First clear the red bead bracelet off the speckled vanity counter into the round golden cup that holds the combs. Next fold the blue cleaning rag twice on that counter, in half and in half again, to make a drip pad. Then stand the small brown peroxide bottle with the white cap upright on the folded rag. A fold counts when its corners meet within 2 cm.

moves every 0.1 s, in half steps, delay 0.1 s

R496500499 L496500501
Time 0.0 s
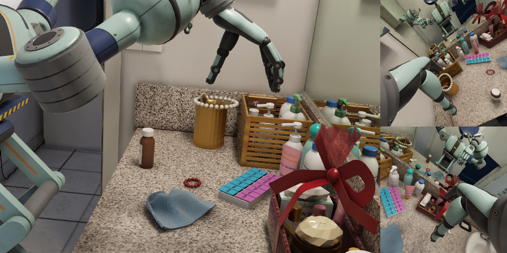C519 R530543453500600499600500494096t515488623i521606624m504606625r487607622e458529394 L488534568501600500400501506096t515512623i521394624m504394625r487393622e399505622

Rm500498500
Ri498500500m500481499r500489501
Ri496500500m500456485r500458494
Ri495500500m502445462r502437467
Rm502460457r503451448
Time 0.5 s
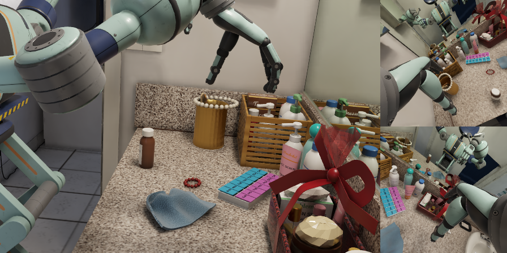C519 R530543453500600499600500494085t515488623i518605624m504571617r487576620e458529394 L488534568501600500400501506096t515512623i521394624m504394625r487393622e399505622

Ri498500500m502484470r502479458
Rm501496488r501497480
Rm500499494r500499493
Ri499500500m500500495r500500495
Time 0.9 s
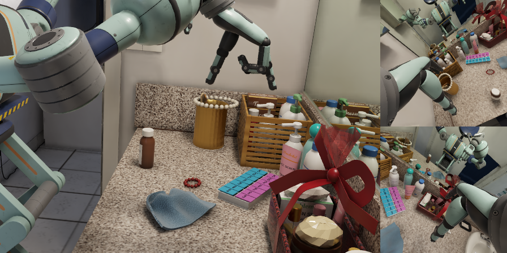C519 R530543453500600499600500494072t515488623i515605624m506543578r490540569e458529394 L488534568501600500400501506096t515512623i521394624m504394625r487393622e399505622

R493506511500496500500t500503501i500496501
R489520524500490500500t500507502i500493502
R481536541500480500500t500510501i500491501
R475550556500472500500t500511500i500490500
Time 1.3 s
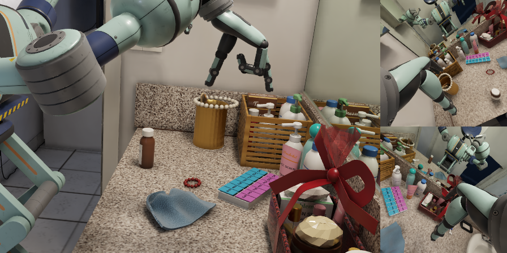C519 R528546456500600499600500500064t515492624i515600625m506544574r490540566e459532394 L488534568501600500400501506096t515512623i521394624m504394625r487393622e399505622

R472560565500470500500t500510500i500490500
R471564569502468499500t500510500i500490500
R469564570502466499500t500510500i500490500
R469562570500468500500t500511500i500489500
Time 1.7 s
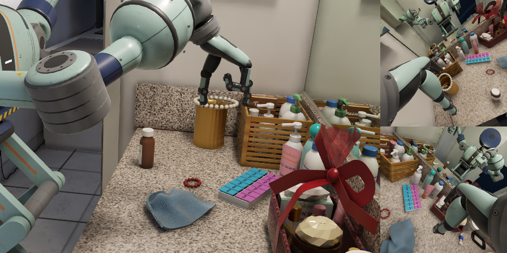C519 R523560471500600499597500524044t515506625i515586626m506544574r490540566e461540396 L488534568501600500400501506096t515512623i521394624m504394625r487393622e399505622

R469564570500468500500t500510500i500489500
R471564569502466499500t500510500i500489500
R471564569502466499500t500509500i500489500
R471562569500468500500t500509500i500495500
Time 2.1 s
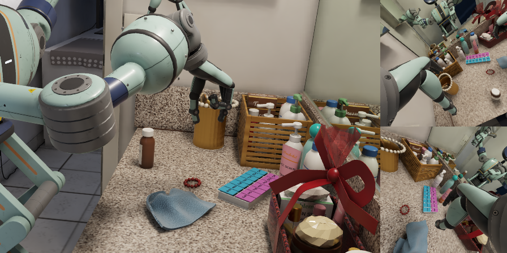C519 R517575487500600500588500548024t515519625i515572626m506544574r490540566e464548401 L488534568501600500400501506096t515512623i521394624m504394625r487393622e399505622

R471564569500468500500t500499500
R471564569502468499500t500508498i501490498m500500499r500500499
R474572558502472501500t500501500i500497500m500500501r500501500
R482578539500482500500i500499500m500500501r500501500
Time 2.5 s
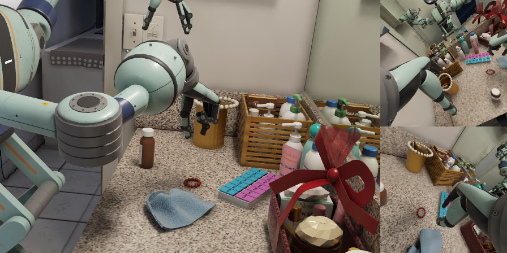C519 R510592503500600500572500570012t515526624i516563625m506544574r490540566e466557409 L488534568501600500400501506096t515512623i521394624m504394625r487393622e399505622

R491572517500492500500t501510498i501492498m500500499r500500499
R494558506502496499500t500502500i499501500m500500499r500499500
R496534501m500500501
R496512499500500500500i499506501m500500501r500500501
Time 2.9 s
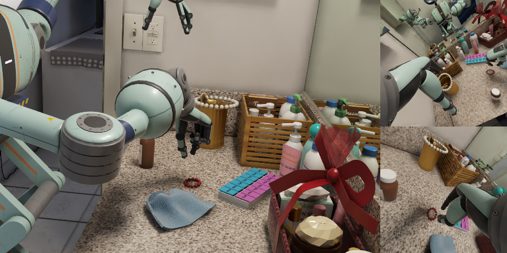C519 R509604506500600500569500572008t516530624i516562625m506544573r490540566e465564410 L488534568501600500400501506096t515512623i521394624m504394625r487393622e399505622

hold
hold
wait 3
R496496501e500510508
Re500510508
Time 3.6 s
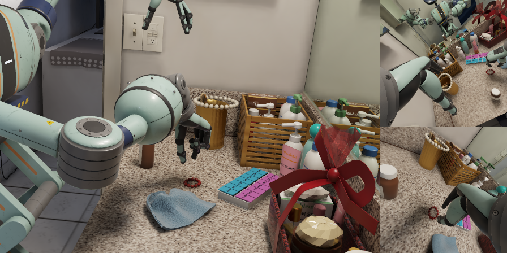C519 R509605506500600500569500572012t515527624i515566625m506544574r490540566e465565410 L488534568501600500400501506096t515512623i521394624m504394625r487393622e399505622

R494498500
R496498499
hold
R496504501
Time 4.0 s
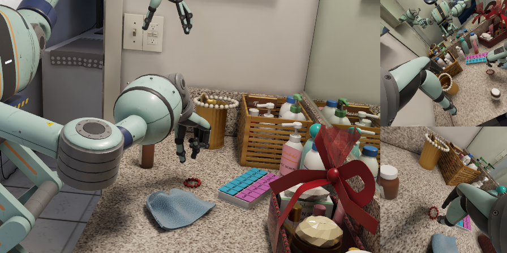C519 R509605506500600500569500572012t515527624i515566625m506544574r490540566e465565410 L488534568501600500400501506096t515512623i521394624m504394625r487393622e399505622

R496522501
R497540503
R496550501
R496548501
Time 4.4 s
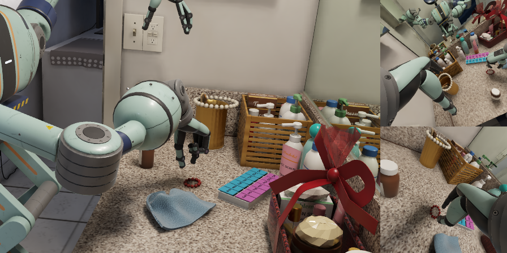C519 R509611506500600500569500572012t515527624i515566625m506544574r490540566e464569410 L488534568501600500400501506096t515512623i521394624m504394625r487393622e399505622

R498540501
R496532501
R496528499
R498524501
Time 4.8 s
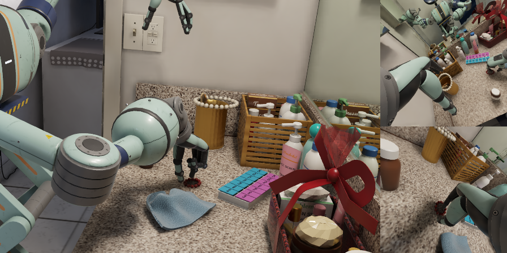C519 R509620506500600500569500572012t515527624i515566625m506544574r490540566e463573410 L488534568501600500400501506096t515512623i521394624m504394625r487393622e399505622

R498514501
hold
R496498499
hold
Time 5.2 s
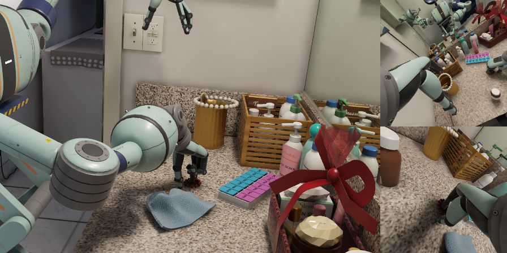C519 R509623506500600500569500572012t515527624i515566625m506544574r490540566e463574410 L488534568501600500400501506096t515512623i521394624m504394625r487393622e399505622

hold
R498502501
R498504501
hold
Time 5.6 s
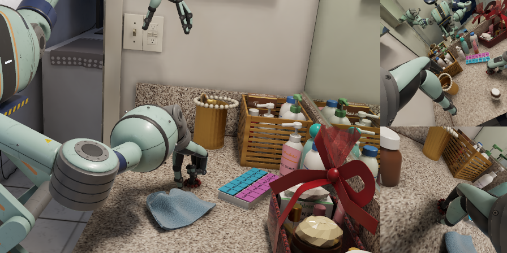C519 R509623506500600500569500572012t515527624i515566625m506544574r490540566e462574410 L488534568501600500400501506096t515512623i521394624m504394625r487393622e399505622

hold
Rt500503500i500499500
R496502499t500505500i500496500
Ri501492500
Rt500505500i500496500
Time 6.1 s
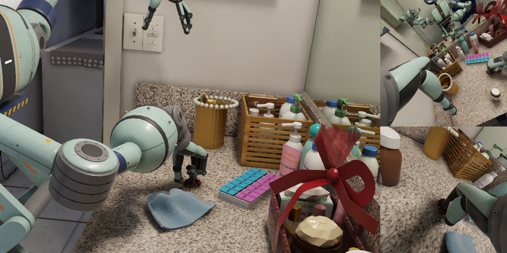C519 R509623506500600500569500572008t515530625i516562625m506544574r490540566e462574410 L488534568501600500400501506096t515512623i521394624m504394625r487393622e399505622

Rt500506500i500496500
Ri500497500
Rt500502499i500499500
Rt501507498i501495499m500500499r500500499
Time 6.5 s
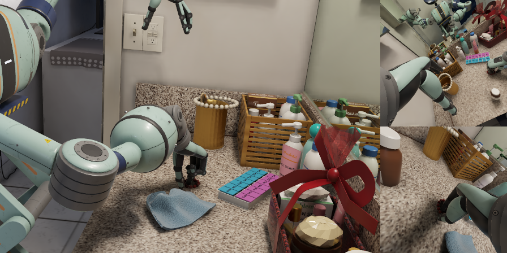C519 R509623506500600500569500572002t515533625i516558625m506544574r490540566e462574410 L488534568501600500400501506096t515512623i521394624m504394625r487393622e399505622

Rt501511497i502491497m500500497r500500497
R498502501t501513496i502489496
Rt501510497m500500497r500500497
Rm500500497r500500497
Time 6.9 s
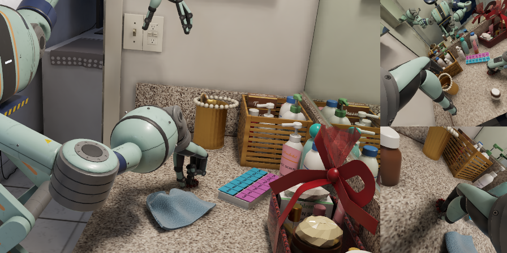C519 R509623506500600500569500572000t515537624i517556625m506544571r490540563e462574410 L488534568501600500400501506096t515512623i521394624m504394625r487393622e399505622

Rm500500497
Rm500500497r500500497
hold
Rm500500497r500501497
R496498499
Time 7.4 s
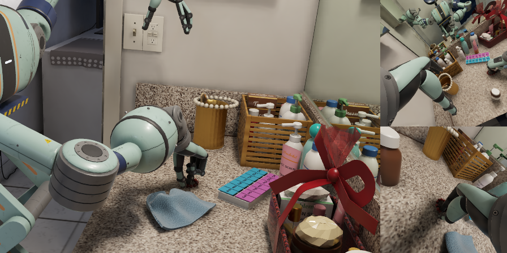C519 R509623506500600500569500572000t515537624i517556625m506544567r490540559e462574410 L488534568501600500400501506096t515512623i521394624m504394625r487393622e399505622

R496480499m500500497r500501498
R498456501
R498440509501498498500
R498434521505496496500m500501498r500501499
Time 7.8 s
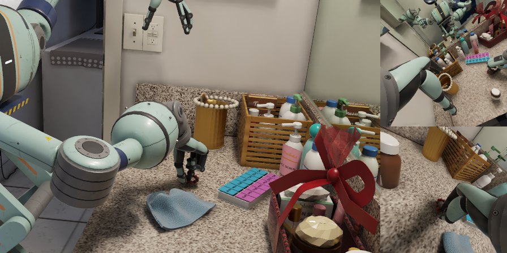C519 R509617506500600500569500572000t515537624i517556625m506544564r490542557e464570410 L488534568501600500400501506096t515512623i521394624m504394625r487393622e399505622

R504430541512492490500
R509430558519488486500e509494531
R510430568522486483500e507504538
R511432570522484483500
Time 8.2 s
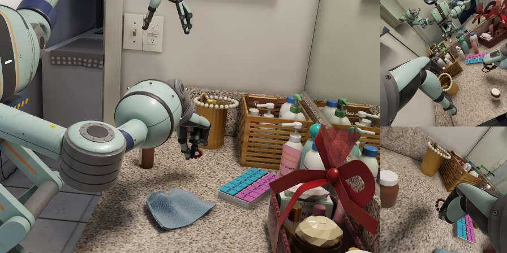C519 R512600519510599513562483577000t515537624i517556625m507545563r490543556e466567416 L488534568501600500400501506096t515512623i521394624m504394625r487393622e399505622

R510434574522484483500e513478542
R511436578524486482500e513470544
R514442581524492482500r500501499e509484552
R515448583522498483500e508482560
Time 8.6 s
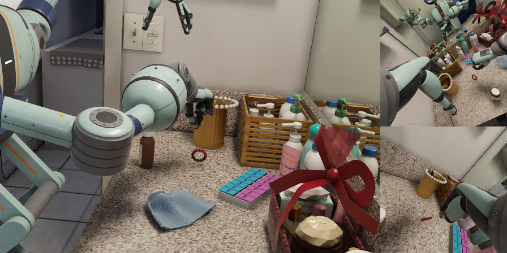C519 R515588534519594529551465579000t516541623i517552623m507545562r490543556e468562425 L488534568501600500400501506096t515512623i521394624m504394625r487393622e399505622

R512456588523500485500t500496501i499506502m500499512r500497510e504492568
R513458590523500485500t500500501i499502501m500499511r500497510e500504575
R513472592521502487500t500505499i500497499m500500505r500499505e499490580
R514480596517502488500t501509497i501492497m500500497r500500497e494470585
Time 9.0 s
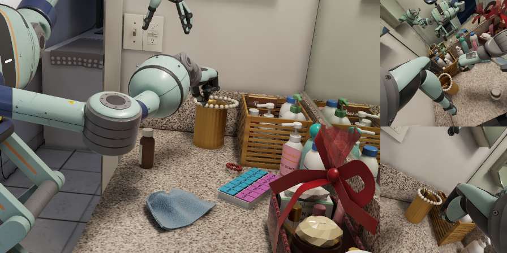C519 R520577558529584546546446571000t515540623i517554624m507544572r490540564e469559440 L488534568501600500400501506096t515512623i521394624m504394625r487393622e399505622

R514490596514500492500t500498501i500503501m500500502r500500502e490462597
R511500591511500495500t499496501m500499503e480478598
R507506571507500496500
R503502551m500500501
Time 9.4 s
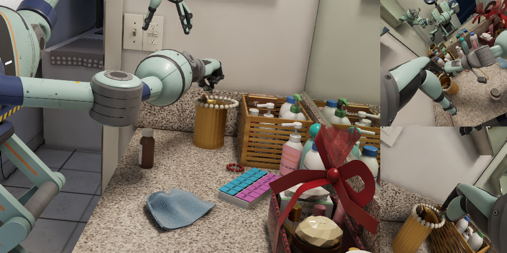C519 R524576578533579552542438566000t515538624i517556625m507543573r490540566e466554460 L488533568501600500400501506096t515512623i521394624m504394625r487393622e399504622

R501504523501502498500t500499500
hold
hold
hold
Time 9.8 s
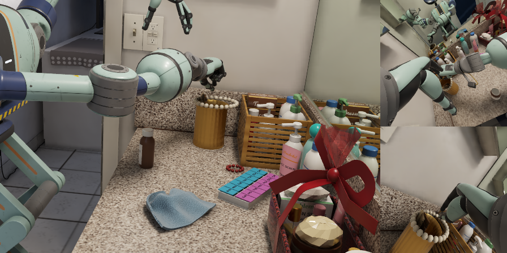C519 R525576581534578552542438566000t515537624i517556625m507543574r490540566e464554464 L488534568501600500400501506096t515512623i521394624m504394625r487393622e399505622

hold
hold
R487500479499504504500t500495500i499505500
R484498455497508509500t500492500i498508500
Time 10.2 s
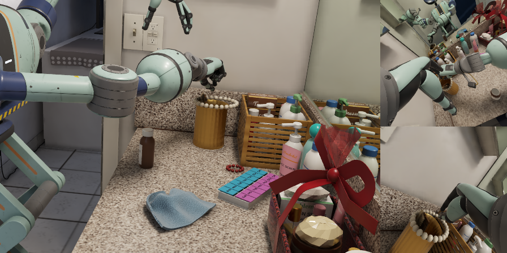C519 R525576579534578552544438565000t515536624i516557625m507543574r490540566e465555462 L488534568501600500400501506096t515512623i521394624m504394625r487393622e399505622

R482498432494512516500t500491500i498509500e519490440
R481498416494516521500i499506500e520480427
R485504408492520523500e515482424
R491510407490522524500e511488432
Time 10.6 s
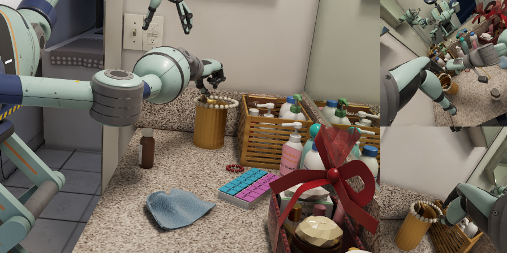C519 R523576562529585545560447561012t515528624i515566625m507543574r490540566e469552446 L488533568501600500400501506096t515512623i521394624m504394625r487393622e399504622

R498520419492530530500e506482452 Le517490487
R508526431496540535500e504476478
R517524438496546537500
R521534439496546537500
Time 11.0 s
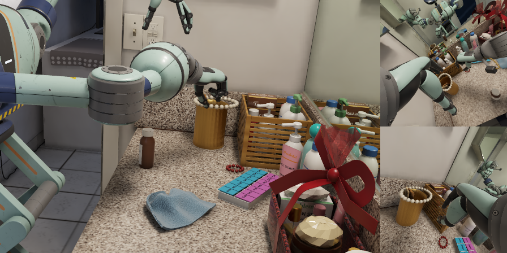C519 R524582545518592536585467541012t515527624i515566625m507543574r490540566e470548438 L488534568501600500400501506096t515512623i521394624m504394625r487393622e399504622

R526536440496546537500
R526540442496546535500
R526546455497542532500
R528554467498536528500
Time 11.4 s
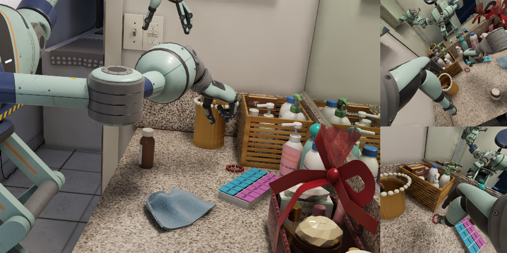C519 R530591533504595530599493509012t515527624i515566625m507543574r490540566e470549438 L488534568501600500400501506096t515512623i521394624m504394625r487393622e399504622

R529566487498520515500
R529574506497506505500
R522562512
R512544511
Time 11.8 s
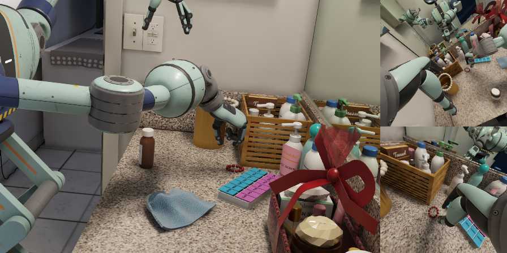C519 R537606532499596529600501500012t515527624i515566625m507543574r490540566e469556445 L488534568501600500400501506096t515512623i521394624m504394625r487393622e399504622

R504522505
R498504501
hold
hold
R495514506502504499500
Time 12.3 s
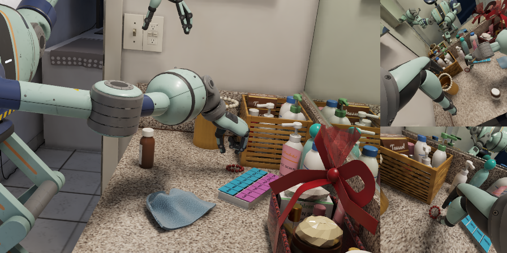C519 R538609533500596529600500500012t515527624i515566625m507543574r490540566e468557447 L488534568501600500400501506096t515512623i521394624m504394625r487393622e399504622

R495532512500506500500
R494538514500506500500
R495536512499506498500
R494530508
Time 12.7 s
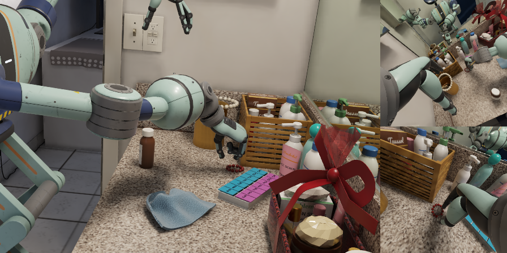C519 R538616536501596529600500496012t515527624i515566625m507543574r490540566e467561452 L488534568501600500400501506096t515512623i521394624m504394625r487393622e399504622

R495524506500502500500
R495522506
R493520504
R494512502
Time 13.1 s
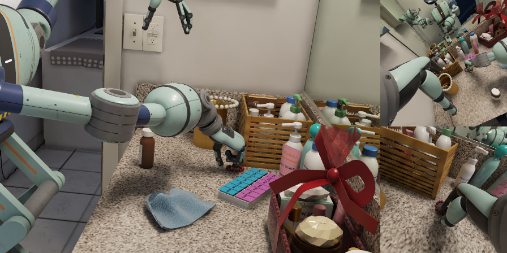C519 R538622537501596529600500495012t515527624i515566625m507543574r490540566e466564455 L488534568501600500400501506096t515512623i521394624m504394625r487393622e399504622

hold
hold
hold
R494498502t500503500i500497500
R493496504t500502500i500498500
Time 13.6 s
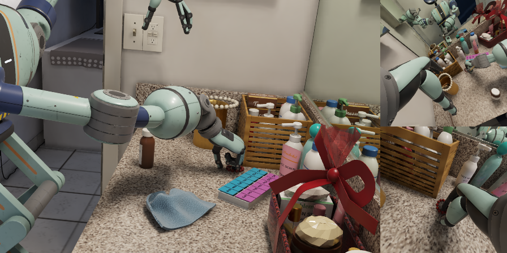C519 R538623538501596529600500495012t515528624i515566625m507543574r490540566e466564455 L488534568501600500400501506096t515512623i521394624m504394625r487393622e399504622

R493498504t501506499i501494499m500500498r500500498
Rt501510497i502490497m500500497r500500497
Rt501510497i502490497m500500497r500500497
R495498497m500500497r500500497
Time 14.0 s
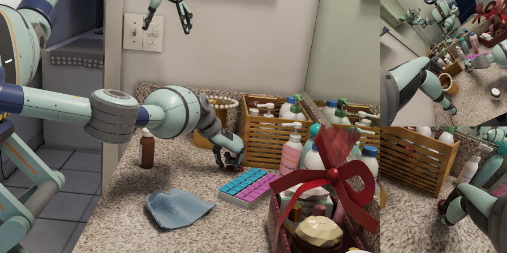C519 R538623539501596529600500495000t516535622i516558623m507543572r490540564e465564456 L488534568501600500400501506096t515512623i521394624m504394625r487393622e399504622

Rm500500497r500500497
Rm500500497r500500497
Rm500500497r500500497
Rt501504499i500496499m500500497r500501497
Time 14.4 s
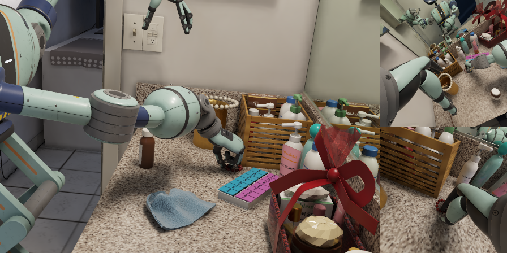C519 R538623539501596529600500495000t515537622i517557623m507544568r490540560e465564456 L488534568501600500400501506096t515512623i521394624m504394625r487393622e399504622

Rm500500497r500501497
Rm500500497
Rt501505499i501495499m500501498r500501498
Rm500501498
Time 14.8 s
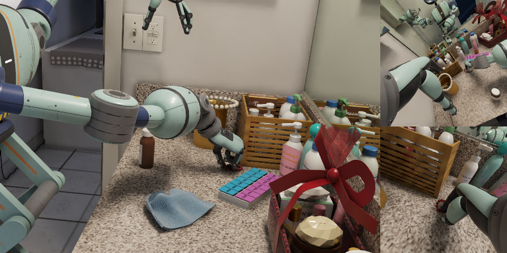C519 R538623539501596529600500495000t515537622i517556624m507544564r490542556e465564456 L488534568501600500400501506096t515512623i521394624m504394625r487393622e399504622

Rr500502499
Rt501506499i500494498
hold
Ri501494498
R495496497t501507498
R494484495
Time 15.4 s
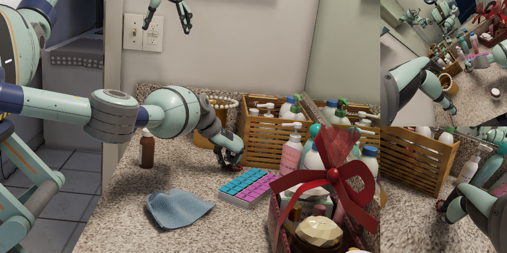C519 R538623538501596529600500495000t515537623i516556624m507545563r490544555e465564456 L488534568501600500400501506096t515512623i521394624m504394625r487393622e399504622

R493470492i501493498
R491462490499498498500
R486462494499494498500
R473460502496484493500
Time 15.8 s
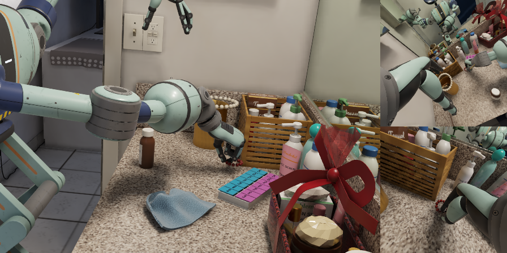C519 R537616537502596529600499497000t515537623i516556624m507545563r490544555e467561452 L488534568501600500400501506096t515512623i521394624m504394625r487393622e399504622

R461460508495472489500
R453460510494468487500
R451460511493468485500e506490477
R459464510494472487500e504494486
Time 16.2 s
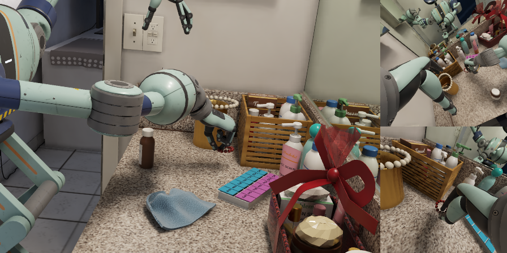C519 R528607539506597525598489519000t515537623i516556624m507545563r490544555e469556444 L488534568501600500400501506096t515512623i521394624m504394625r487393622e399505622

R469474509496480493500e500500494
R483484505497490497500e498504501
R492496500e498504507
R494502500500498500500
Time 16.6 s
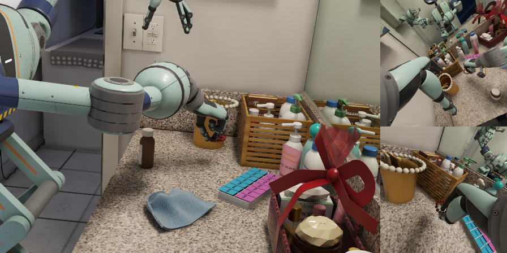C519 R524604540507597523595486529000t515537623i516556624m507545563r490544555e469555443 L488534568500600500400501506096t515512623i521394624m504394625r487393622e399504622

hold
hold
hold
hold
R493480504502492493500
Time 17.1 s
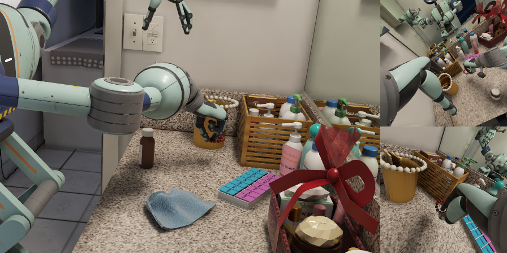C519 R524604541507597524595486529000t515537623i516556624m507545563r490544555e469555442 L488534568501600500400501506096t515512623i521394624m504394625r487393622e399504622

R487458512502484485500
R483442520502476479500
R479432527505470474500
R482432530506470473500
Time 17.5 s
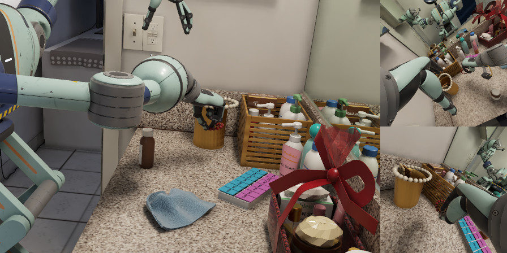C519 R522592545518594528585471544000t515537623i516556624m507545563r490544555e470550440 L488534568501600500400501506096t515512623i521394624m504394625r487393622e399504622

R484438536506470473500
R487448546506470473500
R488454558509470474500
R494466569510472476500
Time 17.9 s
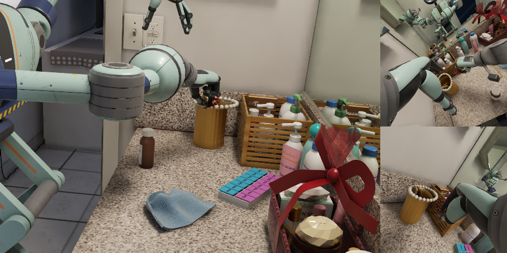C519 R520579558530587540562451561000t515537623i516556624m507545563r490544555e469547442 L488534568501600500400501506096t515512623i521394624m504394625r487393622e399504622

R499478573512474478500t502507498
R502488568511476480500
R503496560509480483500
R506506548505488490500
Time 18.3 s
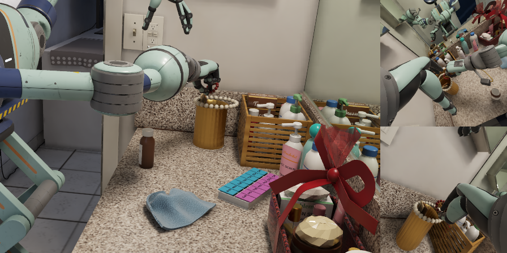C519 R522577571533580550545440566000t516538623i516556624m507545563r490544555e468549452 L488534568501600500400501506096t515512623i521394624m504394625r487393622e399504622

R507518536e487518552
R508522527e485524546
R506526521
R502510512
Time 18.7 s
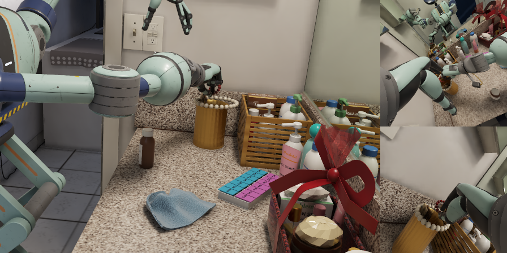C519 R525581579533579551543439566000t516538623i516556624m507545563r490544555e465552462 L488533568501600500400501505096t515512623i521394624m504394625r487393622e399504622

hold
hold
hold
R491508497t502505499i501494498
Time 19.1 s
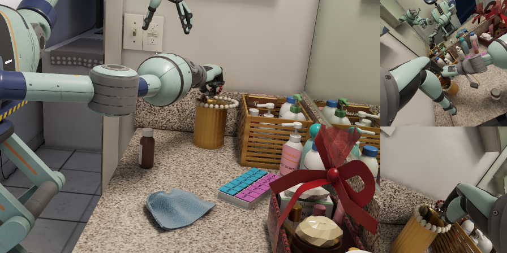C519 R525581579533579551543439566000t516538623i516556624m507545563r490544555e465553462 L488534568501600500400501506096t515512623i521394624m504394625r487393622e399504622

R491512497t500502500i500498500
Rt500499500i500501500
hold
Ri500501500
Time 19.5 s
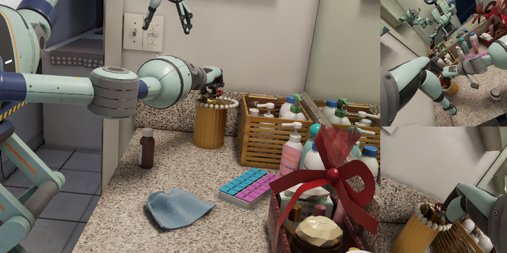C519 R525583579533579551543439566000t516537623i517557624m507545563r490544555e465554462 L488534568501600500400501506096t515512623i521394624m504394625r487393622e399504622

Rt500494501i499506501m500499505r500498504
Rt500492501i499508501m500499504r500499505
Rm499499508r500499505
Rt499495500i499504500r500499505
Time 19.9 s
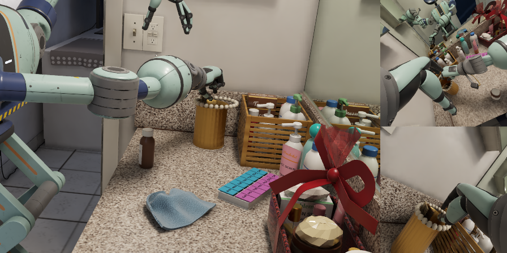C519 R525583579533579551543439566009t516530624i516564625m507543568r490542560e465554462 L488534568501600500400501506096t515512623i521394624m504394625r487393622e399504622

Rm500501504r500499505
Rm500500502r500499504
Rm500500502
Rm500500502r500499501
hold
